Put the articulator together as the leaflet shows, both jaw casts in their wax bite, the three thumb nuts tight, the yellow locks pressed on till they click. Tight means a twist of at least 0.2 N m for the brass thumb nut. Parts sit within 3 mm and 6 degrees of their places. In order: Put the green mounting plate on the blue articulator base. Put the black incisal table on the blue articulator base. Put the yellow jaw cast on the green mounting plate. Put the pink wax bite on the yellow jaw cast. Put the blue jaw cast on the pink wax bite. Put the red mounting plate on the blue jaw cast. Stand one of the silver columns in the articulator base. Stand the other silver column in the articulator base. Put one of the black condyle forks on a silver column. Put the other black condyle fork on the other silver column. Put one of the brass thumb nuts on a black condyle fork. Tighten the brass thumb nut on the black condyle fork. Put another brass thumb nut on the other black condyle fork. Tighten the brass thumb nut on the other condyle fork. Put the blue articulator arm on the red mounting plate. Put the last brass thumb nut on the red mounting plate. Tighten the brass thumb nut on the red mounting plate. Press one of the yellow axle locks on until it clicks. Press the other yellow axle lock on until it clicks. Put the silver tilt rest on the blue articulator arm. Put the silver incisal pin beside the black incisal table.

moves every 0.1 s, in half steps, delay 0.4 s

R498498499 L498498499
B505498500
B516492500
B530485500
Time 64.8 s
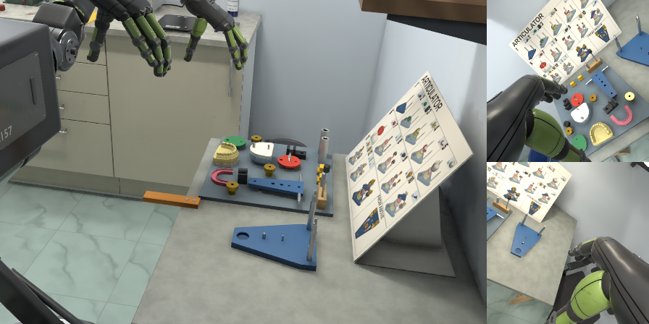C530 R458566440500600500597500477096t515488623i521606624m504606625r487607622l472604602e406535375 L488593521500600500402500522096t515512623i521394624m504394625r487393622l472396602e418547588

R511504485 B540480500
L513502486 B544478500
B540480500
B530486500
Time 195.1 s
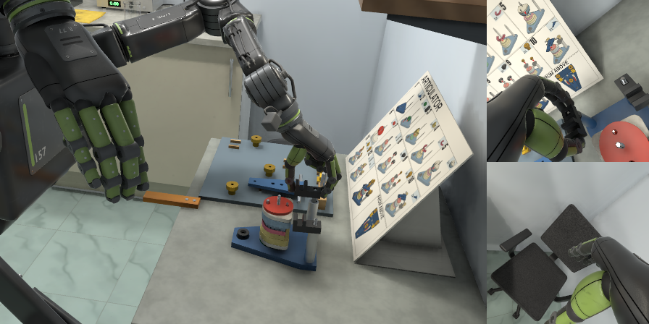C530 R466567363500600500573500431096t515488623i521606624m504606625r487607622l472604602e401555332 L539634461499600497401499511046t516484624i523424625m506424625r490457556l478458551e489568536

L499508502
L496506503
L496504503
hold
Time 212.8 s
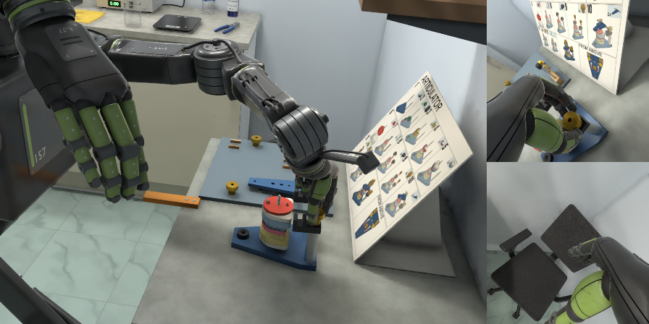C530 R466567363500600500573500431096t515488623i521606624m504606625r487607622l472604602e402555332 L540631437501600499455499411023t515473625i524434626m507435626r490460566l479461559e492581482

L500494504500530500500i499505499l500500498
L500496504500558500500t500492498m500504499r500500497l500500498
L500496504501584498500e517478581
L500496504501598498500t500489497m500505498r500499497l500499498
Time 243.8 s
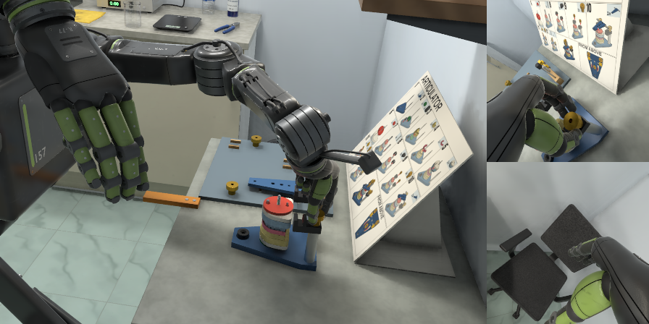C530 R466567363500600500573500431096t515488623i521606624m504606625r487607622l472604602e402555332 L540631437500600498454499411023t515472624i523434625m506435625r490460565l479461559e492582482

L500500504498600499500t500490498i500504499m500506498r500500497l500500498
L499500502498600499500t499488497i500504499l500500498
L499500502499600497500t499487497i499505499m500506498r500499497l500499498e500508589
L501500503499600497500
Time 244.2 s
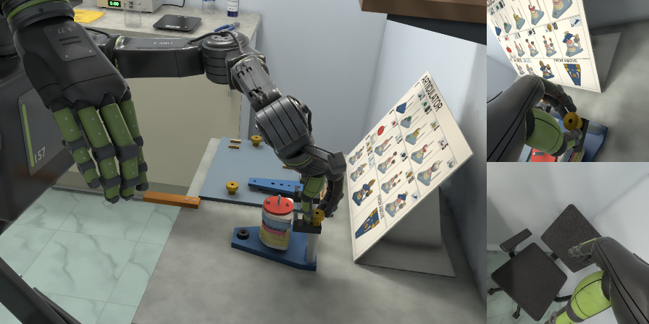C530 R466567363500600500573500431096t515488623i521606624m504606625r487607622l472604602e402555332 L540631437500600499417499444022t516473624i523436625m506437625r490460561l479461555e495580494

L501500503500600500500l500499499
L501500503498594499500r499499499l500499499e494512550
L501500503498586499500
L499500502498582499500
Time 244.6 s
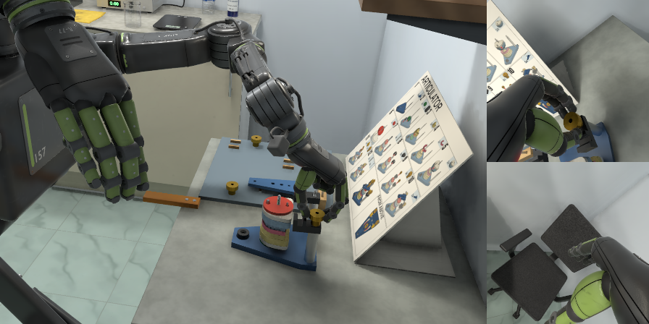C530 R466567363500600500573500431096t515488623i521606624m504606625r487607622l472604602e402556332 L540631437500600499402500518021t516472624i524436625m506437625r490459558l479460552e497580514

L499500502498580499500t498488497r500498499l500499499
L499500502498580499500
Re500498500 L499498502499586497500e508548460
L499498502499594497500
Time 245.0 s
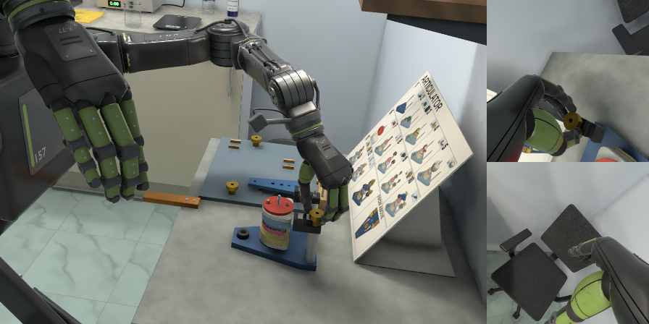C530 R466567363500600500573500431096t515488623i521606624m504606625r487607622l472604602e402556332 L540631437500600499436501577021t516472624i523435625m506437625r490459557l478459551e496583526

L499498502498584499500
L497498501498562499500t499489497
L496498503498540499500t499495499i500503500m500503499
L496498503501522498500t500501500i500499500m500499500
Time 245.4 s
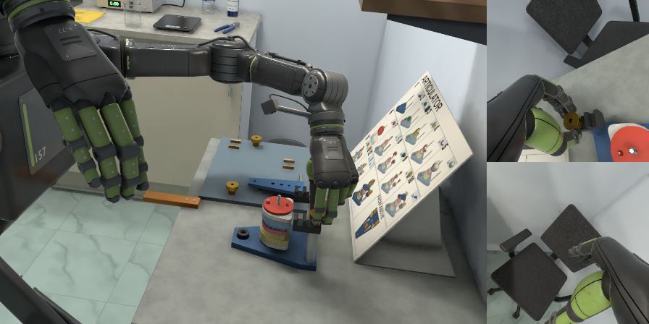C530 R466567363500600500573500431096t515488623i521606624m504606625r487607622l472604602e401555332 L540631437500600499494501600021t516472624i523435625m506436625r490457556l478458550e497592522

Lt500502500i500497500m500498500
L498498504500498500500t500502500i500497500m500497500
L498498504500482500500i500498500
L499498502500464500500t500501500
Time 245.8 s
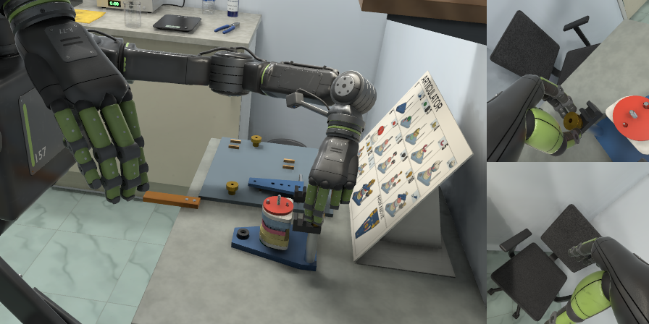C530 R466567363500600500573500431096t515488623i521606624m504606625r487607622l472604602e401555332 L540631437500600497535503594022t516472624i524435625m506436625r490457556l478458550e498594509

L499500502502444501500m500498500
L500500504501426503500m500498500r500501501l500500501
L498498504499416502500r500502502l500501502
L498496504499414502500i500499500r500501504l500501503e493474548
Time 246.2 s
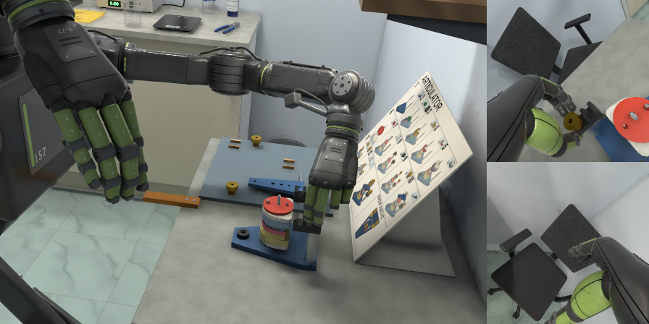C530 R466567363500600500573500431096t515488623i521606624m504606625r487607622l472604602e401555332 L540631437500600498528502596027t516475624i523432625m506433625r490457556l478458550e498594510

L497498501499416502500r500501503l501502505
L497498501499418502500r500501506
L499498502499418502500t499500500l500500503
L499496502500412500500r500501505l500500502
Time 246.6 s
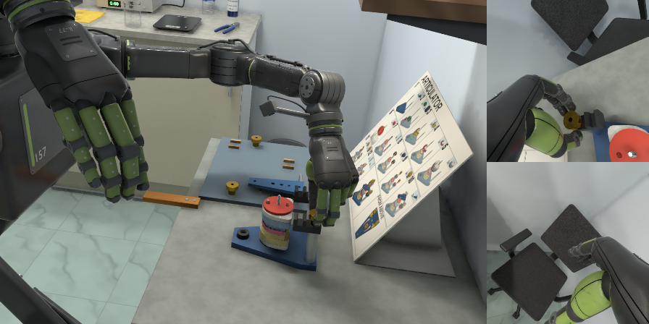C530 R466567363500600500573500431096t515488623i521606624m504606625r487607622l472604602e401555332 L540632437500600499472501596029t516475624i523432625m506431625r490458557l478459552e497594523

L497498501500406500500r500500502
L498498499499402502500r500500502l501500501
L500498500501400503500l501500501
L499498502501400503500t501500501
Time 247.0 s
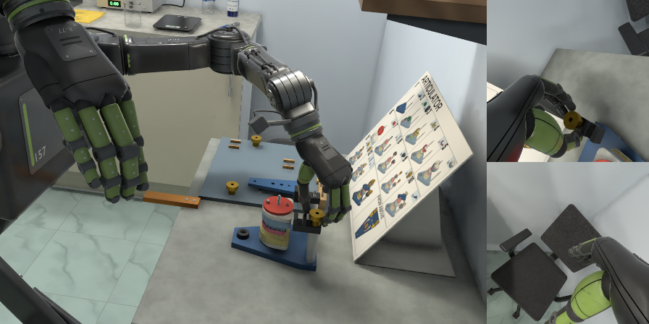C530 R466567363500600500573500431096t515488623i521606624m504606625r487607622l472604602e401555332 L540632437500600498421501561029t515475624i523431625m506431625r490460564l478460557e496588526

L496498503501400503500l500501501
L496498503501400503500e491498403
L495500502503400504500e481484396
L495498502503414504500e475474407
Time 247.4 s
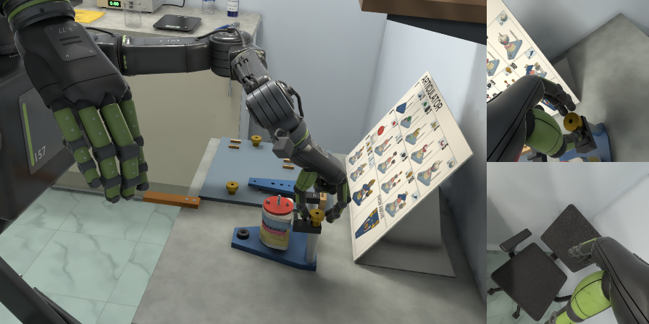C530 R466567363500600500573500431096t515488623i521606624m504606625r487607622l472604602e401555332 L540632437500600498400500492030t514476624i523431625m506431625r490460566l479460558e497584513

L495496502501438503500t500497499m500502500
L496494503500460500500t500493499i500504500m500505500
L498500504500480500500m500505500
L498500504500492500500t500501500i500504500m500504500
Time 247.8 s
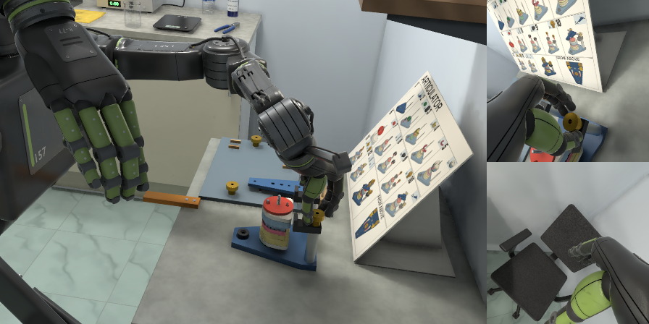C530 R466567363500600500573500431096t515488623i521606624m504606625r487607622l472604602e401555332 L540632437499600498433498426030t515476625i523431625m506431625r490460566l478461559e495583493

Lt501497499i500501500m500502499
Lt501491498i500502499m500503498r500500498l501500499
Lt502484496i499504498m500505497r500500497l501500497
Lt502484496i499505499m500506498r500500497
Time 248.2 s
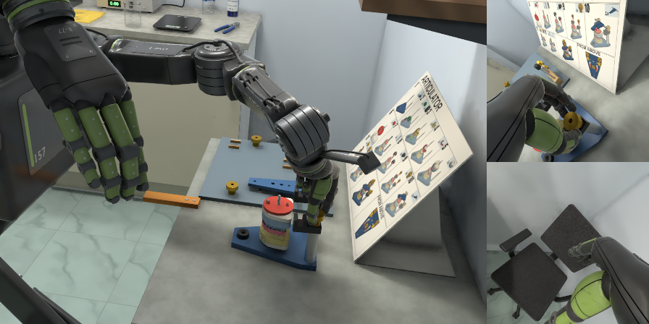C530 R466567363500600500573500431096t515488623i521606624m504606625r487607622l472604602e402555332 L540631437500600498454498411024t514473625i524434625m506435626r490460566l478461559e492582482

Li499505499r500500497l501500497
L500496504500504500500t501486496i499506499r500500497
L500496504500516500500r500500497l500499498
L500496504500536500500r500500497l500500498e509488537
